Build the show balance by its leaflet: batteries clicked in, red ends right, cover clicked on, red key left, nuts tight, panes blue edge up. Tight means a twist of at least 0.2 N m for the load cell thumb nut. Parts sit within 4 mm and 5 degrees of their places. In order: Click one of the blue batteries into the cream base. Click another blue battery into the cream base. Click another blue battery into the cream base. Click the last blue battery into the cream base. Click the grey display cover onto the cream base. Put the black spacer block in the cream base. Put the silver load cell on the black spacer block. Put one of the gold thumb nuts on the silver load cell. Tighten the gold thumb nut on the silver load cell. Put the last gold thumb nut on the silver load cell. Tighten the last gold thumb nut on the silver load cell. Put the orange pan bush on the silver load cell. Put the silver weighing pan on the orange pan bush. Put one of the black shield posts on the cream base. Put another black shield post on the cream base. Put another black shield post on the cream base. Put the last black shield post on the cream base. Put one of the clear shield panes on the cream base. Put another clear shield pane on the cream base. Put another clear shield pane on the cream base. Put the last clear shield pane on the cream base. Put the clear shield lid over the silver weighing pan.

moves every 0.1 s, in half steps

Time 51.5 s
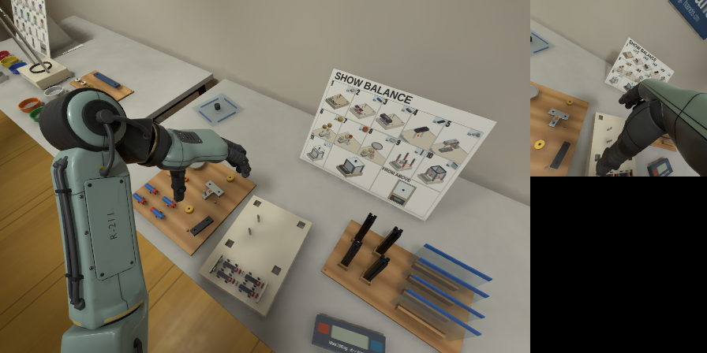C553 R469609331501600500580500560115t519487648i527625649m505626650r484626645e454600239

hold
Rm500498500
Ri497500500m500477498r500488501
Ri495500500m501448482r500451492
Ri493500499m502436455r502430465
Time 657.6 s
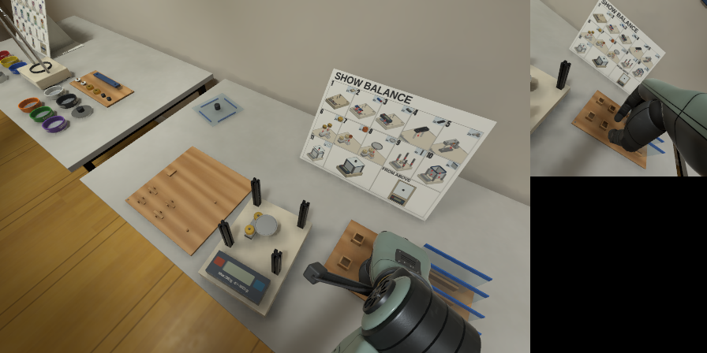C553 R549625285500600500559500581008t520537648i521575650m508553589r487548580e473604209

R570506476
R571506474
R571506474
R573506475
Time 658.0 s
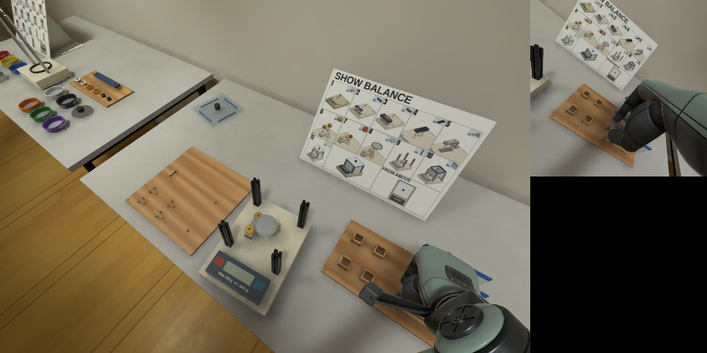C553 R565627279500600500559500581008t520537648i521575650m508553589r487548580e481602211

R573508475
R568508475
R559506478
R547504482
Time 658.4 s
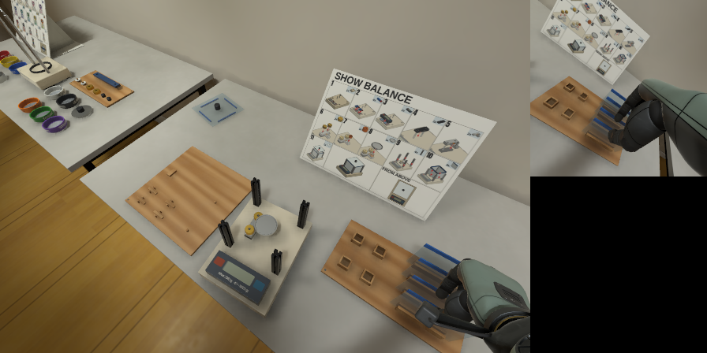C553 R579629274500600500559500581008t520537648i521575650m508553589r487548580e491599213

R535504487
R525502490
R512502496
hold
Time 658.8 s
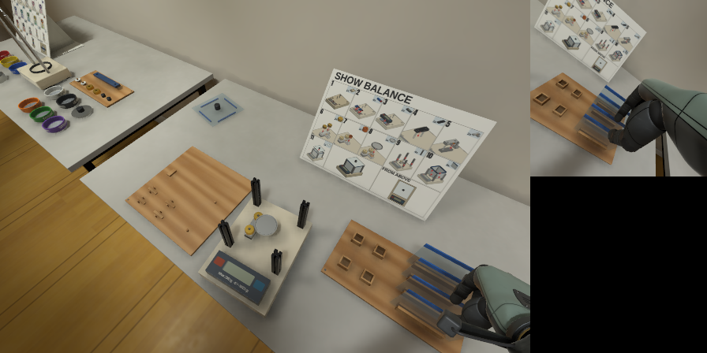C553 R583629272500600500559500581008t520537648i521575650m508553589r487548580e494598213

R500498500
hold
Ri500501500
Rt499495502i500507502m499499505
Rt500483503i499520503m499504524
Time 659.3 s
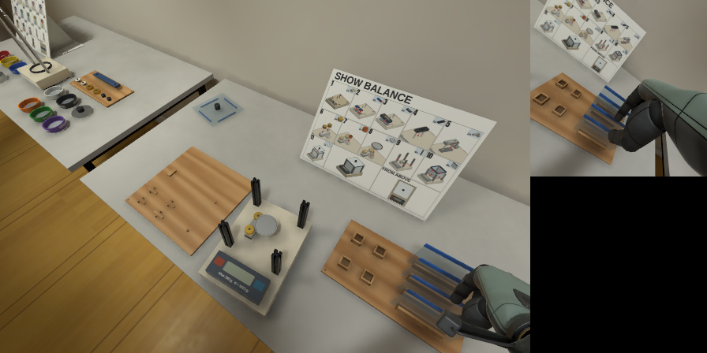C553 R583629272500600500559500581010t520536649i521577650m508553590r487548580e494598213

Rt500467502i506538501m497529549
Rt501461499i505532500m499557553
Rt501471497i507527496m501566533
Rt500483497i506515497
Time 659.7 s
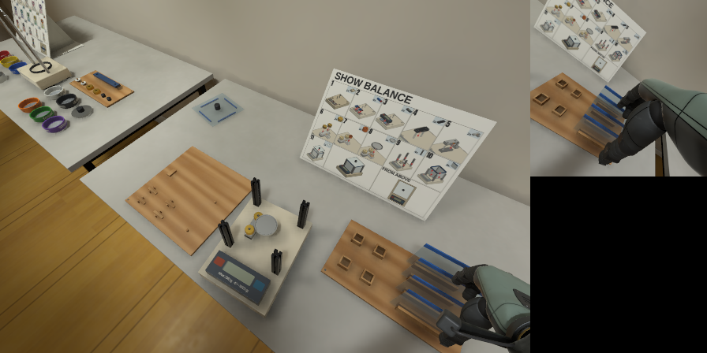C553 R583629272500600500559500581096t520496650i526616652m506605650r487548580e494598213

Rt500491498m502521500
hold
Rt500503501i500497501m501499500
R500502500i500494501m500496500
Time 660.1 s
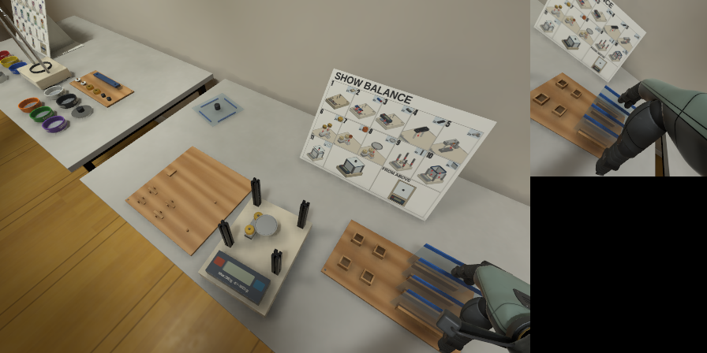C553 R583629272500600500559500581115t520488648i531625649m508625650r487548580e494598213

R502504501t499505501i500494501m500495500
R502506501t500505500i500496500m500496500
R499504502t500505500i500496500m500495500
R499504502t500506500i500493500m500493500
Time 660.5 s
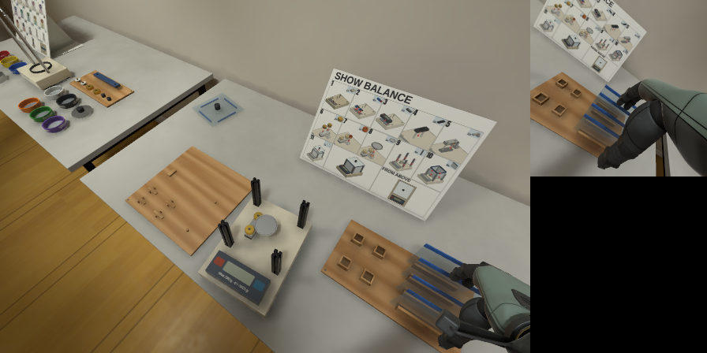C553 R583630273500600500559500581103t520496649i530617650m508619650r487548580e494598213

R500504500i500496500m500490500
R500504500t500506500i500495500m500489500
R500504500t500508500i500494500m500490500
R502504501t500510500i500491500m500490500
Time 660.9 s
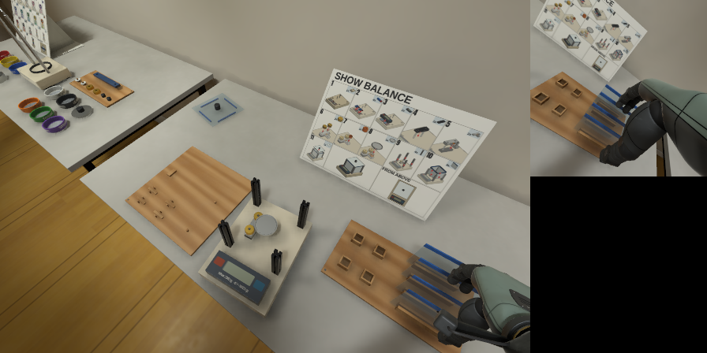C553 R584631273500600500559500581085t520503649i530610650m508606650r487548580e494598213

R502504501t500510500i500490500m500495500
R500504500t500509500i500490500m500495500
R500504500t500509500i500490500m500494500
R499504502t500509500i500490500m500491500
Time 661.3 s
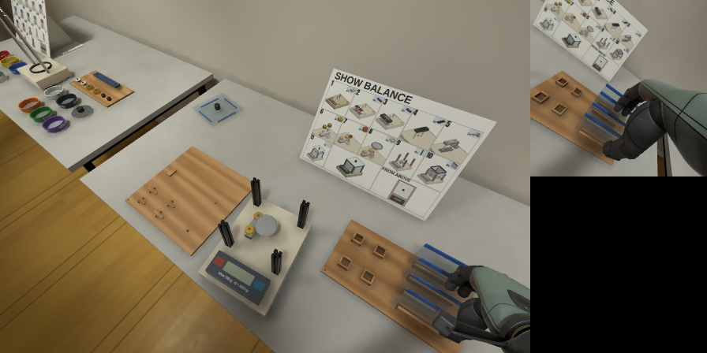C553 R584632273500600500559500581064t520515649i530597650m508598650r487548580e494598213

R499504502501502498500t500509500i500495500m500490500
R500504500t500509500i500495500m500489500
R500504500t500509500i500494500m500495500
R500504500t500510500i500491500m500494500
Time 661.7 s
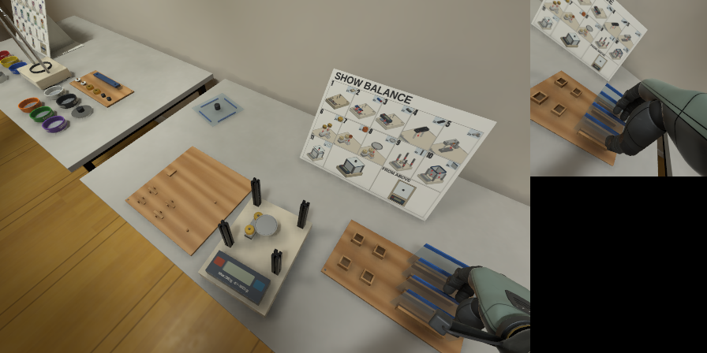C553 R584633273501600501560499580042t520526649i530589650m508586650r487548580e493598213

R500504500t500509500m500494500
R500504500t500510500i500493500m500491500
R499506502t500505500i500493500m500494500
Rt500505499i500493499m500494499
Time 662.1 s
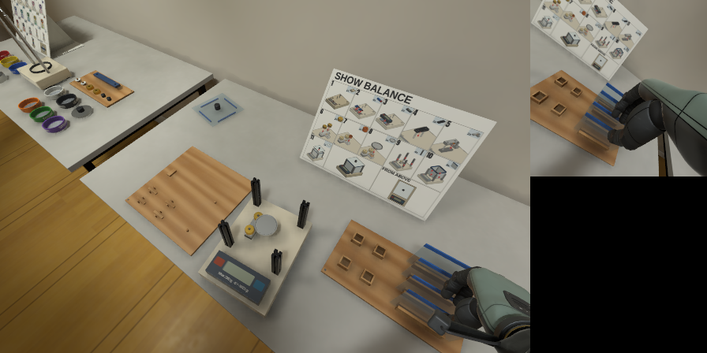C553 R584634273501600501560499580022t520537649i530579651m508578650r487548580e493598212

R502504501t500501499i500498499m500499499
Rt500505498i500498499m500498499r500500499
Rt499501500i500498500m500498500r500501500
Rt500501500i500499500m500499500r500501500
